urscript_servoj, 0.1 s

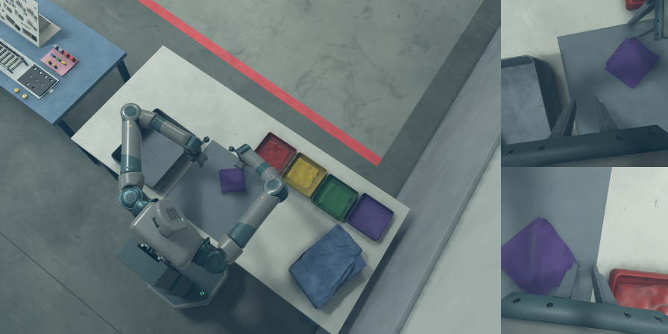R joints 95 8 -121 82 96 -59 -16, 644 0 818, 5 0 -100, 100 -2 5, 34. L joints 94 46 -98 130 89 -84 82, 463 199 947, 0 0 -100, -3 -100 0, 40. Torso joints 709. Base. Camera -34 -400 2976, 30 16 -94, 58 -81 5
servoj([1.6506, 0.1339, -2.1184, 1.4388, 1.6741, -1.0355, -0.2810]) # right
rq_move(188) # right
servoj([1.6480, 0.8110, -1.7186, 2.2736, 1.5478, -1.4651, 1.4324]) # left
rq_move(175) # left
set_torso([0.709])
set_base([0.000, 0.000, 0.0000])

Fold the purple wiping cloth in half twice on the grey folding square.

servoj([1.6444, 0.1323, -2.1211, 1.4363, 1.6674, -1.0309, -0.2783]) # right
set_base([0.000, 0.000, 0.0004])
